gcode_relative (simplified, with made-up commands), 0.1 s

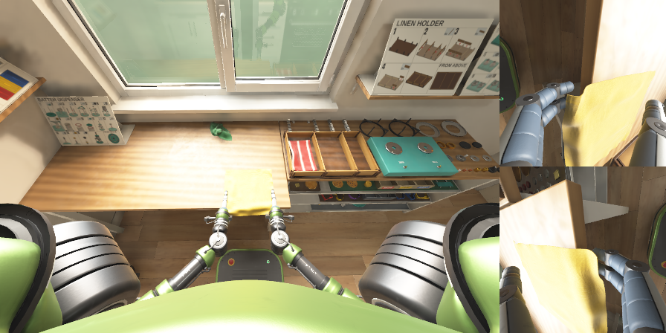R 373 -120 785, 54 0 -84, -84 1 -54, 102, tips 0 -97 132, 12 21 146, -12 21 146. L 366 122 783, 54 0 -84, 84 0 54, 102, tips 0 97 132, 12 -22 146, -12 -22 146. Base. Head 0 58. Camera 99 0 1651, 53 0 -85, 0 -100 0

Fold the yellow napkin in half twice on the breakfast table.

T1 G91 G1 X0.2 Y0.4 Z0.4 A0.0 B0.0 C0.0 S100.8
T2 G91 G1 X0.0 Y0.0 Z0.0 A0.0 B0.0 C0.0 S101.6
